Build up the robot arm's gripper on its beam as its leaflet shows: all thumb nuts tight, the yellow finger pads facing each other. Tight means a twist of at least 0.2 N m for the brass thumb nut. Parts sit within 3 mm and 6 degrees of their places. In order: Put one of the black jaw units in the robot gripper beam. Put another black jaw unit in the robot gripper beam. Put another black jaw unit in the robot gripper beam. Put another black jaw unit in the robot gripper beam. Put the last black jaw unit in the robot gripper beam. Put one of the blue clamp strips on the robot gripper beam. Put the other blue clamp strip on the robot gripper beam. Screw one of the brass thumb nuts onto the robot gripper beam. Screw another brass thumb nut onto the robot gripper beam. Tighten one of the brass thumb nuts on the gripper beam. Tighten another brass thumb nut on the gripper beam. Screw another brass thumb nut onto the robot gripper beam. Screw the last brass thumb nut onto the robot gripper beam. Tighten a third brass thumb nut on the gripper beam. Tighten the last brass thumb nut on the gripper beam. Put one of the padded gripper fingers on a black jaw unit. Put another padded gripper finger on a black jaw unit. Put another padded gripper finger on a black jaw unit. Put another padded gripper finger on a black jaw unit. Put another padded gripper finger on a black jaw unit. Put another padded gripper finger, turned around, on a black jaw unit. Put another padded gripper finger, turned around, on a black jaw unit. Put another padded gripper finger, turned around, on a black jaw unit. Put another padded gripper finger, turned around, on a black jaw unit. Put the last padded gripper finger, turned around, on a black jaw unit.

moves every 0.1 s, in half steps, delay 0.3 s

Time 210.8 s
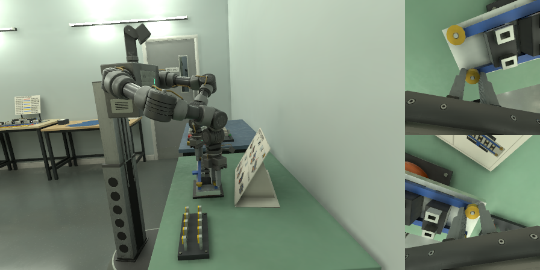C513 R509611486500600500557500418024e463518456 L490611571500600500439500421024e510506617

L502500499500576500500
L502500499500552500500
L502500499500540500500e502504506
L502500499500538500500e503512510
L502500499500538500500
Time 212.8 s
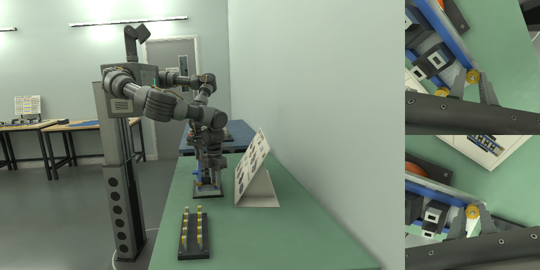C513 R509611486500600500557500418024e463518456 L490611571500600500428500570024e510505616

R500500500500500500515 L500500500500498500515
R500500500500500500512 L500500500500498500512
hold
hold
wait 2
R500492500 L500494500
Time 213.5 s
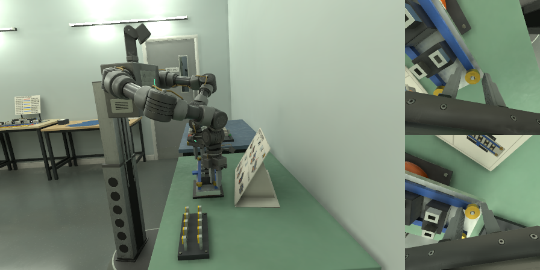C513 R509611486500600500557500418036e463518456 L490611571500600500427500569036e510506617

R500476500e503476495 L500478500
R494462493500506500500e498460486 L502452506500498500500
R482458474500518500500e484456473 L505420517500494500500
R465468450500534500500e461464459 L511398532500488500500
R447490422500552500500e437480447 L521390552500478500500
R434518404501564502500e422498445 L526396570500470500500
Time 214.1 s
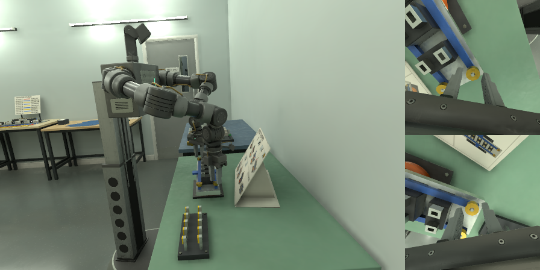C513 R509607486500600500556500417036e463514454 L490606571500600500427500568036e511502617

R437544408502562501500 L532406583500466500500
R453556428500548500500 L536414592501464502500
R472554458500528500500 L540420599501460502500
R489540482500512500500 L542428605501458502500
R497520497 L543434608501456502500
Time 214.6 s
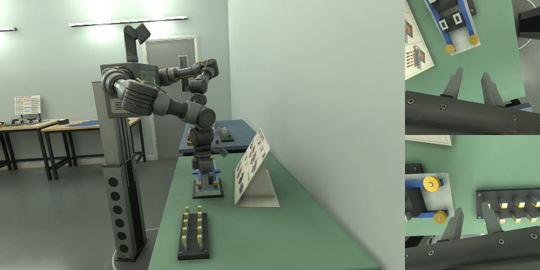C513 R496607466500600500514500401036e447511442 L496580585501600499415501552036e515481636

L541438609502456501500e472448622
L541440609502456499500
L541444607502456499500
L539450601500458500500
L536460590500464500500e457478583
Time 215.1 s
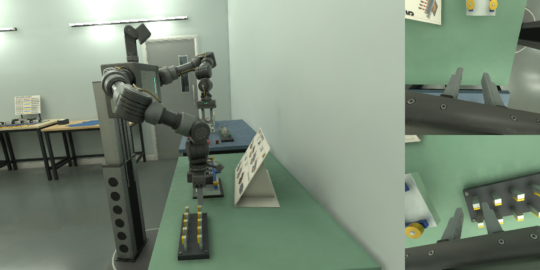C513 R492616460500600500501500400036e443515441 L507561612500600499401500517036e512467668

L527474565502474501500e468476549
L516486535502484501500e479474521
L508492512
hold
hold
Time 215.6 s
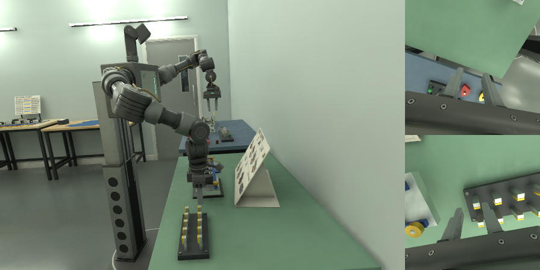C513 R492615461500600500501500400036e443515441 L516550636500600499401500483036e501460692

hold
L499502502
hold
R500500500
R500500500
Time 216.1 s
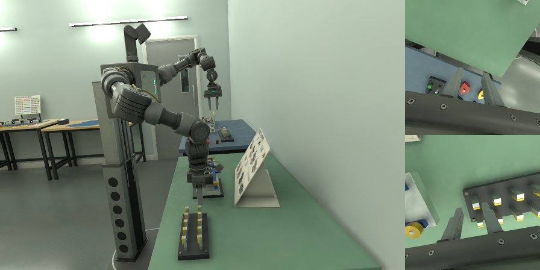C513 R492616460500600500501500400036e443515441 L517548638500600500402500480036e500458693

hold
hold
R497506497499502498490
R495514491498500499500
R495522489498500501500
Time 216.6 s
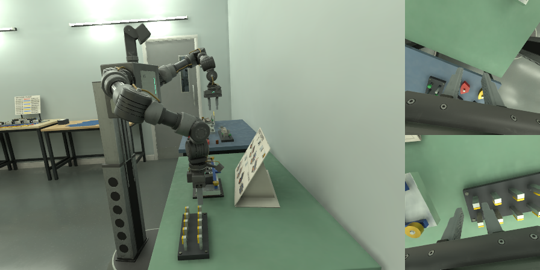C513 R492616460500600500501500400036e443515441 L517549638500600500402500480036e500458693

R498528492
R499534496
R500536500
R500528500
R500518500
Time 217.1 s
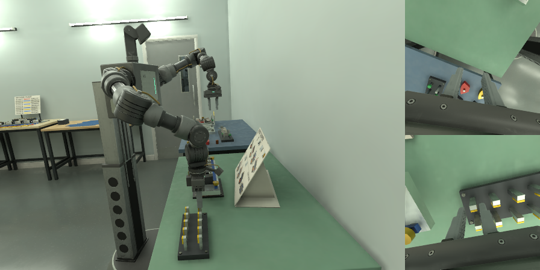C513 R491620459500600499501499400026e443517442 L517549638500600500402500480036e500458693

hold
hold
hold
hold
hold
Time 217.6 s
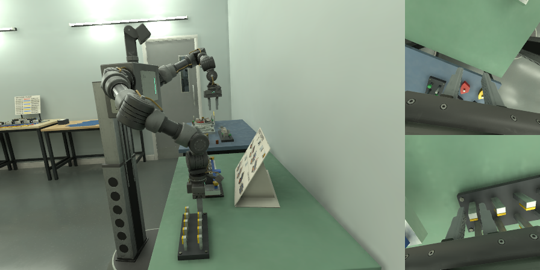C513 R491626459500600499501499400026e444521443 L517549638500600500402500480036e500458693

hold
R499500498
hold
hold
hold
R500500500500500500474
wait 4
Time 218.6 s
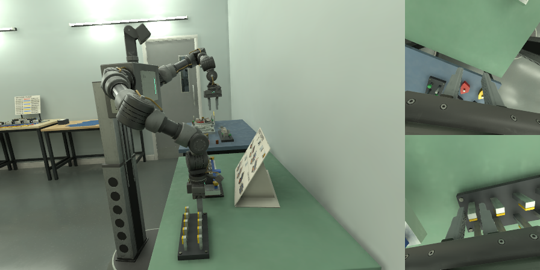C513 R491626458500600499500499400026e444521443 L517549638500600500402500480036e500458693

hold
R500490500
R500476500
R502450508
R503422518
R510402537
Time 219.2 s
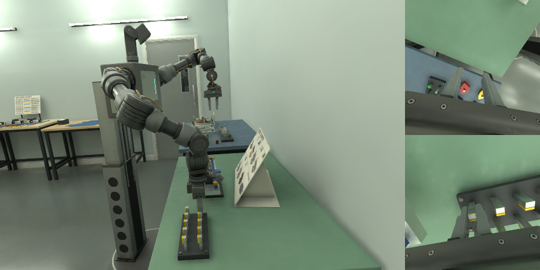C513 R491626458500600499501499400013e444520443 L517549638500600500402500480036e500458693

R516398558
R522408577e541454513
R527418590e561434524
R530428600e577426538
R532438605e583428551
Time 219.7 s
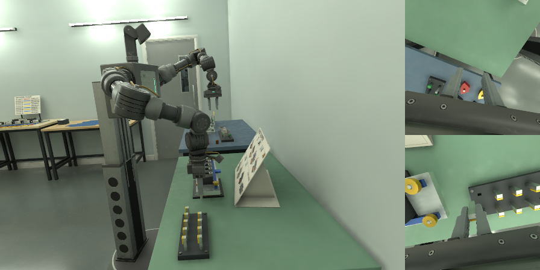C513 R493606465501600499500499400013e444512441 L517549638500600500402500480036e500458693

R529456602e574450556
R526474592e568476556
R519498567e545498543
R513514538
R504520515
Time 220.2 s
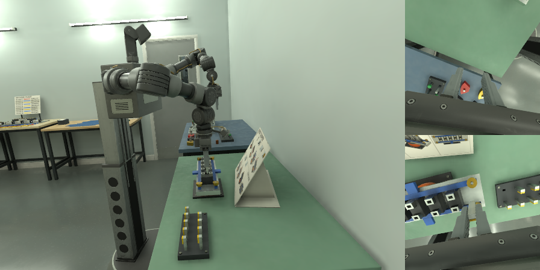C513 R501588491500600499500499400013e462496451 L517549638500600500402500480036e500458693

R499518504
R500512500
R500510500
hold
hold
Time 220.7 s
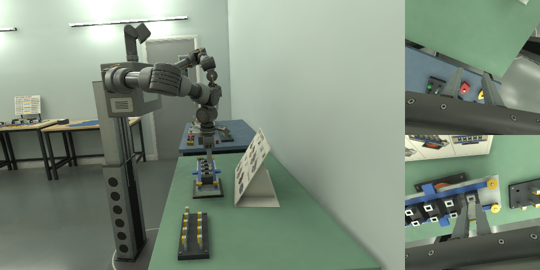C513 R504591500500600499500499400013e469497458 L517549638500600500402500480036e500457693

R500502500
hold
hold
hold
hold
